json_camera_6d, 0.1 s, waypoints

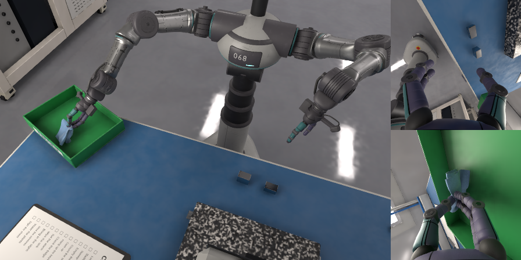R -394 -17 914, -64 76 13, 44 22 87, 0, tips 0 -6 98, 8 3 98, -8 3 99. L 272 13 767, -28 67 69, -73 32 -61, 60, tips 0 36 96, 8 -36 97, -8 -35 97. Camera 1622, 2 -62 -78
{"right": {"position": [-0.394, -0.017, 0.914], "rotation": [-0.634, -0.613, 0.472, 0.440, 0.216, 0.872], "gripper": 0.000, "thumb": [0.000, -0.006, 0.098], "index": [0.008, 0.003, 0.098], "middle": [-0.008, 0.003, 0.099]}, "left": {"position": [0.272, 0.013, 0.767], "rotation": [0.623, 0.675, -0.395, -0.728, 0.318, -0.607], "gripper": 0.060, "thumb": [0.000, 0.036, 0.096], "index": [0.008, -0.036, 0.097], "middle": [-0.008, -0.035, 0.097]}}

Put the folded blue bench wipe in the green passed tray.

{"right": {"position": [-0.384, -0.017, 0.930], "rotation": [-0.634, -0.613, 0.472, 0.487, 0.158, 0.859], "gripper": 0.000, "thumb": [0.000, 0.010, 0.090], "index": [0.008, -0.009, 0.092], "middle": [-0.008, -0.012, 0.091]}, "left": {"position": [0.272, 0.013, 0.767], "rotation": [0.626, 0.675, -0.390, -0.725, 0.320, -0.610], "gripper": 0.060, "thumb": [0.000, 0.036, 0.096], "index": [0.008, -0.035, 0.097], "middle": [-0.008, -0.036, 0.097]}}
